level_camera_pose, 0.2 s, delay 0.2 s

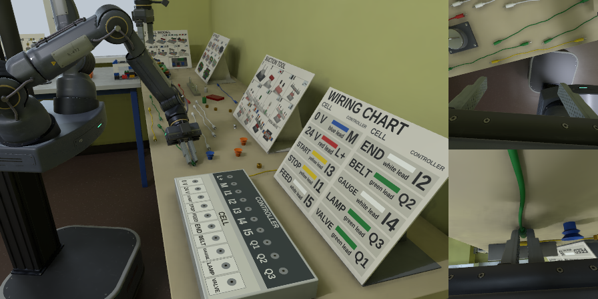R -106 471 938, 34 64 -69, 89 0 45, 11. L -311 158 1366, 0 100 0, -8 0 -100, 110. Base. Camera 1267, 0 42 91, 100 0 0
R474618484534564431589500545011 L422539591500600500492500400110 B500500500

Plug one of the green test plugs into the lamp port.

R474617484534564431589500545000 L422539591500600500492500400070
